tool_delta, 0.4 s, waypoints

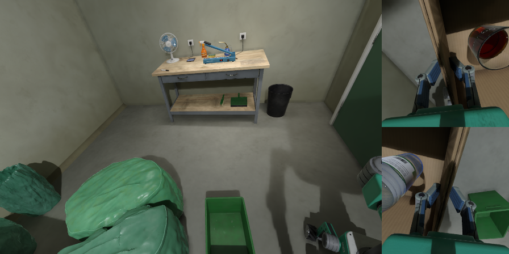R 349 1039 -203, 0 100 1, -91 0 43, 20. L 639 1039 -341, 1 100 0, -90 1 43, 17. Base. Camera 1606, -10 62 78, 99 16 0

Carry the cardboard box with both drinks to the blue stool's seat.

R500500506500501501480 L500500506499501501483 B501500500
